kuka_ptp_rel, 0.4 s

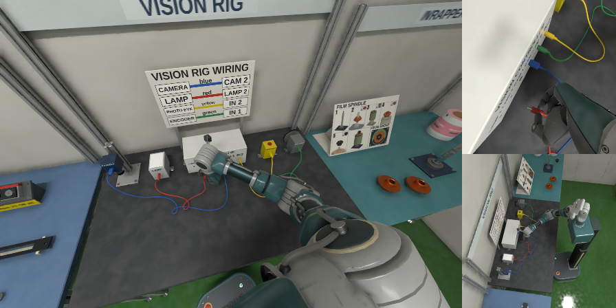R joints 28 29 -41 95 31 -92 151, 545 -122 52, 39 51 -77, -22 -76 -61, 1, tips 17 35 106, 19 56 108, 6 45 63, -10 43 56, -22 42 51. Torso joints 846. Base. Camera 122 -40 712, 57 -30 -77, -47 -88 0

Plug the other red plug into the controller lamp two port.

PTP_REL {A1 0.93, A2 -1.09, A3 0.33, A4 -3.75, A5 0.11, A6 1.37, A7 -1.01}
GRIP(0.3)
SET_thumb({thumb_x 1.1, thumb_y 2.0, thumb_z -0.9})
SET_index({index_x 0.5, index_y -1.1, index_z 0.0})
